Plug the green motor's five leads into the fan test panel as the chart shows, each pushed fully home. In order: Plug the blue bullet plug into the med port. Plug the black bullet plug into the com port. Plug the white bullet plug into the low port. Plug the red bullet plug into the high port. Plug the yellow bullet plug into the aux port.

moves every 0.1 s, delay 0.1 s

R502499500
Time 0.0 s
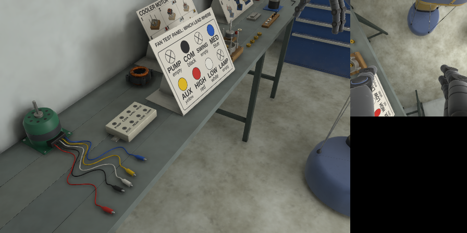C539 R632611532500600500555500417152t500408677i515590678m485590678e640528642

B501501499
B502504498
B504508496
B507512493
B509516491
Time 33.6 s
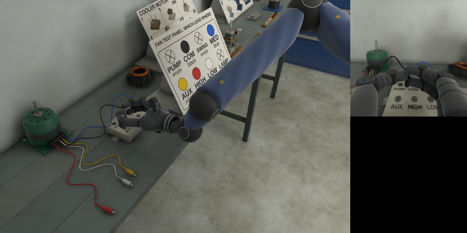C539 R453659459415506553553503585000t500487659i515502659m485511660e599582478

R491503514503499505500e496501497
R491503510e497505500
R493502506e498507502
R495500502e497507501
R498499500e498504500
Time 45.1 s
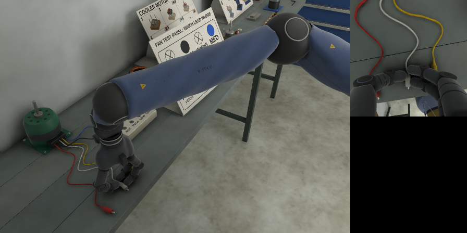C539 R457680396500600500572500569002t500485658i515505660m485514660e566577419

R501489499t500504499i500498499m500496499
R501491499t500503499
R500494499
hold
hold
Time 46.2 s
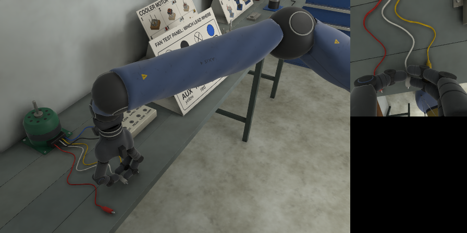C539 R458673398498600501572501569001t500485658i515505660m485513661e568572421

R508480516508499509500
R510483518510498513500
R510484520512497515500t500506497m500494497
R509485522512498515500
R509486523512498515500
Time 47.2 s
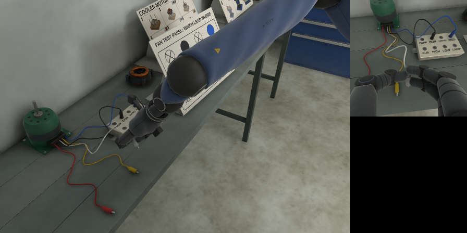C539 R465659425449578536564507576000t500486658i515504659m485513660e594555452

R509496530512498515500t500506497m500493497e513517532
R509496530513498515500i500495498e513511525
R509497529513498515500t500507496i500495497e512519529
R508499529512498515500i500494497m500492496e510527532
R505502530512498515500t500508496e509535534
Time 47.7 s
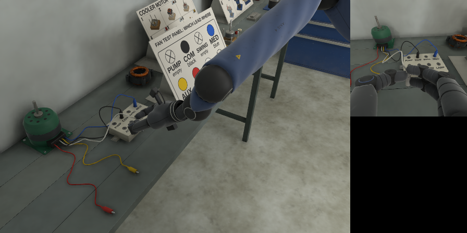C539 R469657442429552548559507580000t500486659i515504660m485513661e601564469

R503502528513498515500t500509495m500491496e509536532
R502504526513498516500i500494497e510540532
R501503525513498516500t500510494i500493496m500490495e512536530
R499505525512498515500e513526524
R497506523512498514500e509506510
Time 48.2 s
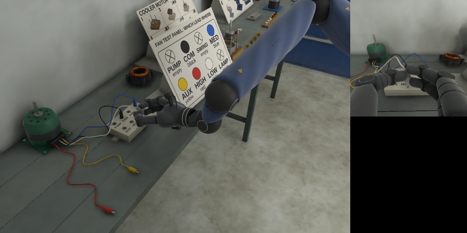C539 R469658457417519553555505584000t500487659i515503660m485513661e607580484

R496506519509498511500t500511493i500492495m500489494e503492499
R494504517506499508500e498486492
R493504514504499505500e495489491
R492504510e495494493
R493503506e497498496
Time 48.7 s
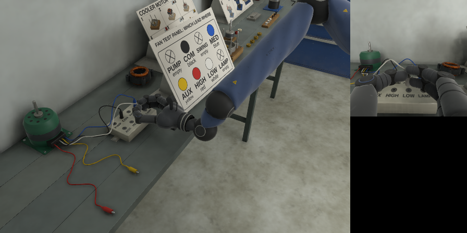C539 R465661467415503553553503585000t500487659i515502659m485512661e608579484

R495501503e498500498
hold
hold
hold
hold
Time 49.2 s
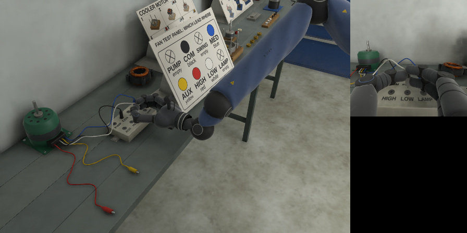C539 R464662468415503553553503585000t500486659i515502659m485512660e607579484

R500501497497500495500e508519515
R501503497495500491500e516535527
R502504501e513531522
R501503500499499498500e505516510
R500503498e502509505
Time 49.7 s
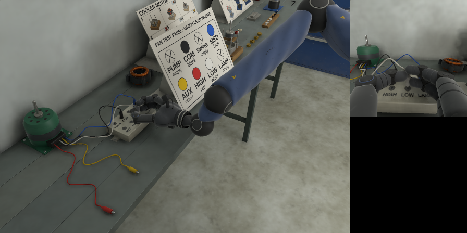C539 R464664468416513552553503585000t500486659i515502659m485512660e612590492

R501504498e500508503
R501505499
R501507499
R501509499
R501511498
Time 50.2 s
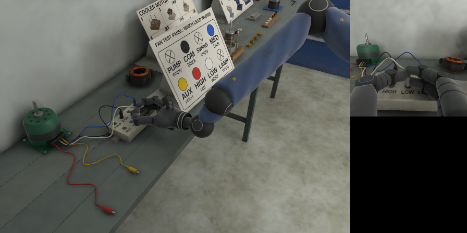C539 R464666468415513552552503585000t500487659i515502659m485513660e613592493

R501509498
hold
R501503499
R501500499
R501499498
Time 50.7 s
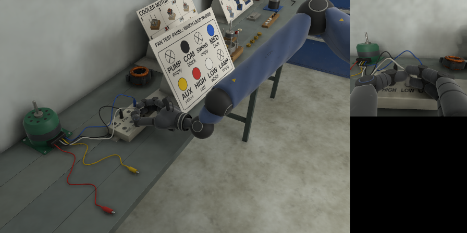C539 R464667468415513552552503585000t500487659i515502659m485513660e613592493

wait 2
Rt500510494i500495496m500490495
Rt500503497i500504499m500497498
Rt500494499i500515500m500505499
Rt500491500i500518501m500508500
Rt500490501i500516501m500509500
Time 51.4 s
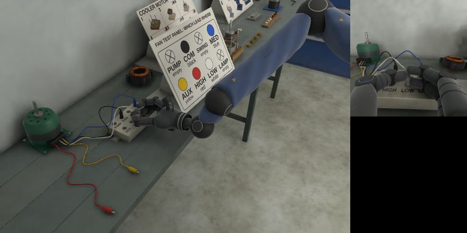C539 R464667467415513552552503585006t500484658i515510659m485515660e613592493

Rt500495501i500508501m500505501
Rm500502500
hold
R503497497
R508496492
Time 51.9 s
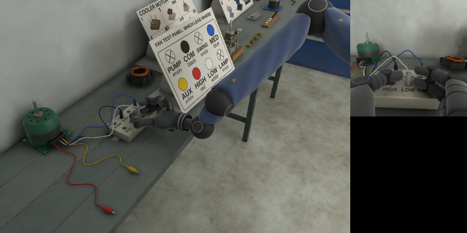C539 R464667467415513552552503585022t500477659i515521660m485521660e613592493

R510495485500501499500
R510495478500501498500
R507495473498500495500
R504493473495499491500
R502493474493499488500
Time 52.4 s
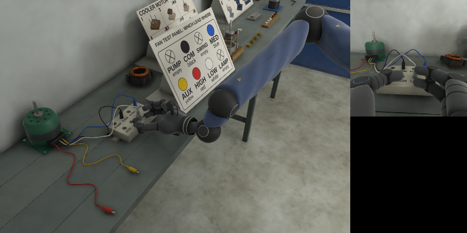C539 R469665456416521550552502586022t500477659i515521660m485521660e612604496

R501493471492499486500
R499493467492500484500
R497493465491500483500e471487475
R495494462491500483500e472472470
R494495462491500483500e475458466
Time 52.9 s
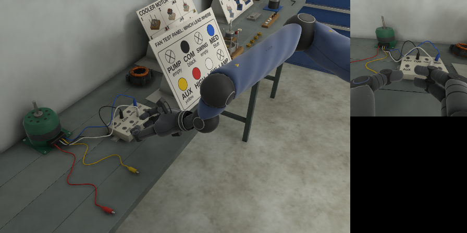C539 R468663439425551543550500587022t500477659i515521660m485521660e600600485

R493495461491499483500e476455462
R491496461491499482500e478456460
R488498461490499482500e477462457
R486499460490499483500e477467455
R487500460491498483500e476476455
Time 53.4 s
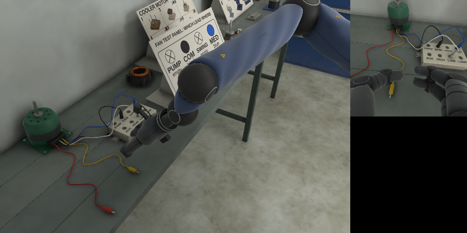C539 R463664418445577531548499588022t500477659i515521660m485521660e588577463

R487499459491498483500e475482453
R488500460490499483500e475484450
R487500461490499483500e475486446
R486501463491498484500e474495445
R486504465491498484500e473503442
